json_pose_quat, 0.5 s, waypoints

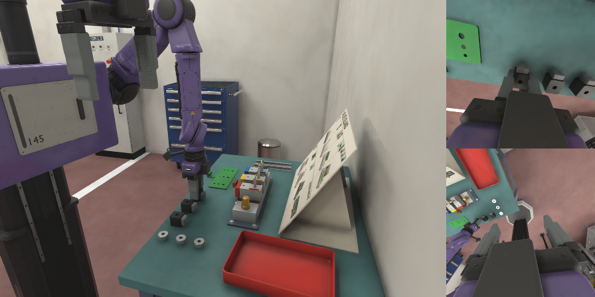R 478 -105 424, 0 0 -100, 0 -100 0, 94. L 325 275 23, 0 0 -100, 18 -98 0, 29. Base. Camera 773 -366 468, -44 82 -35, 88 47 -2
{"right": {"position": [0.478, -0.105, 0.424], "rotation": [0.000, 1.000, -0.001, 0.000], "gripper": 0.094}, "left": {"position": [0.325, 0.275, 0.023], "rotation": [0.001, 0.996, 0.092, 0.000], "gripper": 0.029}, "base": [0.000, 0.000, 0.000]}

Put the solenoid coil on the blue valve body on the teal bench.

{"right": {"position": [0.478, -0.105, 0.425]}, "left": {"rotation": [0.001, 0.996, 0.092, 0.001], "gripper": 0.044}}
